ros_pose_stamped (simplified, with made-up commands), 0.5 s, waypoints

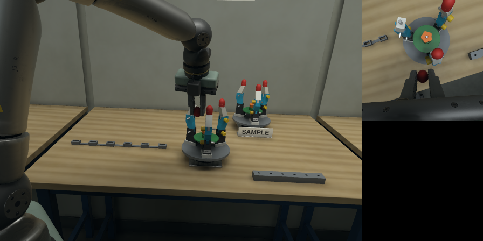R 550 11 206, 24 15 -96, 53 -85 0, 19. Base. Camera 19 -498 465, 63 68 -37, 74 -67 3
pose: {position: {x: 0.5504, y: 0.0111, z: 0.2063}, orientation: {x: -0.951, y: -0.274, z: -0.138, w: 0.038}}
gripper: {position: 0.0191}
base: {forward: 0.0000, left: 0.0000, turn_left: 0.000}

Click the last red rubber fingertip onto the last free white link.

pose: {position: {x: 0.6164, y: 0.0887, z: 0.2248}, orientation: {x: -0.921, y: -0.364, z: -0.130, w: 0.050}}
gripper: {position: 0.0000}
base: {forward: 0.0000, left: -0.0001, turn_left: 0.000}
